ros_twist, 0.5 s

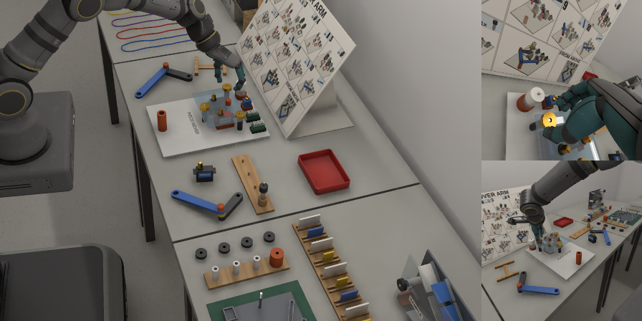R 578 166 81, 0 1 -100, 82 -58 0, 37, tips 13 14 104, 18 64 106, 3 65 105. Camera 353 -1159 1134, 14 69 -71, 99 -16 4

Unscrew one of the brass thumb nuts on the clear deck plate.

twist: {linear: {x: 0.001, y: 0.001, z: -0.024}, angular: {x: -0.01, y: 0.00, z: -0.24}}
gripper: {position: 0.038}
thumb: {thumb_x: 0.000, thumb_y: 0.000, thumb_z: 0.000}
index: {index_x: 0.000, index_y: 0.000, index_z: 0.000}
middle: {middle_x: 0.000, middle_y: 0.000, middle_z: 0.000}
